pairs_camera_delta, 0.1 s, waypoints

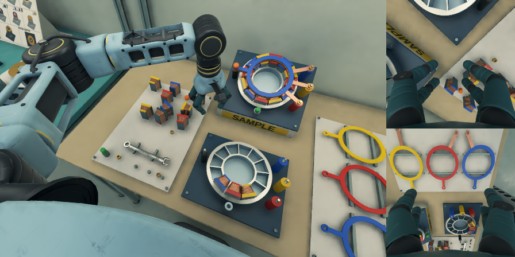R 450 58 332, 0 55 83, -38 77 -51, 112, tips 19 -66 131, 19 66 131, -19 66 131, -19 -66 131. L 52 -78 569, 9 52 85, -94 32 -9, 42, tips 19 29 131, 19 -29 131, -19 -29 131, -19 29 131. Base. Camera 1440, 0 -55 -83

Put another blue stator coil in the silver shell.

R: position x=+0 y=+0 z=+0 index index_x=+0 index_y=+0 index_z=+0 | L: position x=-14 y=-25 z=+17 rotation rx=+0.4 ry=-6.4 rz=-10.9 grip=-1 thumb thumb_x=+0 thumb_y=+1 thumb_z=+0 index index_x=+0 index_y=+0 index_z=+0 middle middle_x=+0 middle_y=+0 middle_z=+0 ring ring_x=+0 ring_y=+0 ring_z=+0 | base forward=+0 left=+0 turn_left=+0.0
